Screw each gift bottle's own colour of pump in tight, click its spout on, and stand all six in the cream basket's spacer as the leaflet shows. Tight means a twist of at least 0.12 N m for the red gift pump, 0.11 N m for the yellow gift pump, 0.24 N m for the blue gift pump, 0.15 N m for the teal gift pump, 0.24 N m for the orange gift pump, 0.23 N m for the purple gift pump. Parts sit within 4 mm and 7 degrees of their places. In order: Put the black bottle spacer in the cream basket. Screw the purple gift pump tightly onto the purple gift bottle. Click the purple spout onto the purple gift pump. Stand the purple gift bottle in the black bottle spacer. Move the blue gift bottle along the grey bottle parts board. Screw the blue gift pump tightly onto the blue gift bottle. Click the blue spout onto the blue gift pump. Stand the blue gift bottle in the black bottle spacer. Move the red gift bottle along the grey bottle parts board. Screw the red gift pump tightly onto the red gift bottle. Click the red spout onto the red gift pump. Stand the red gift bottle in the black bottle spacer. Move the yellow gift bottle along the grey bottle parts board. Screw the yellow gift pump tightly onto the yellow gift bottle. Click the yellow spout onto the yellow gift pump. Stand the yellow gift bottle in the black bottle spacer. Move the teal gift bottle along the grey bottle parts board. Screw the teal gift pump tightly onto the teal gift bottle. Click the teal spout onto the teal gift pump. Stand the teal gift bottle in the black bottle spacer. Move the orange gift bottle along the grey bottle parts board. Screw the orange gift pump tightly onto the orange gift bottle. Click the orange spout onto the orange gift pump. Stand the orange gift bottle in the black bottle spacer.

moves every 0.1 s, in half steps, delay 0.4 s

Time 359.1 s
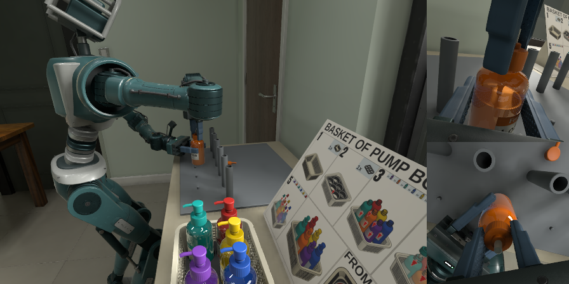C520 R477582474501600500554499416031e490532401 L481591473590500456456500410053e393585561

R500502500501558502500
R498502501500554500500
R498502501500550500500
R498502501500544500500
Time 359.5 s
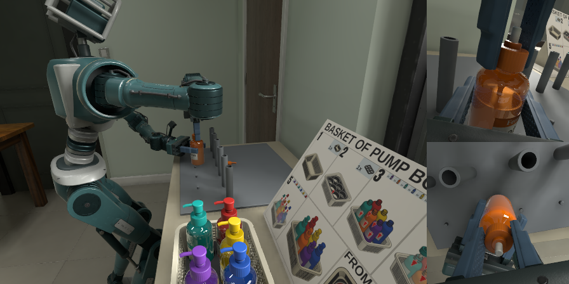C520 R477582475501600499510499400032e490531401 L481591473590500456456499410053e394586561

R499502503501540502500
R499502503501526502500
hold
hold
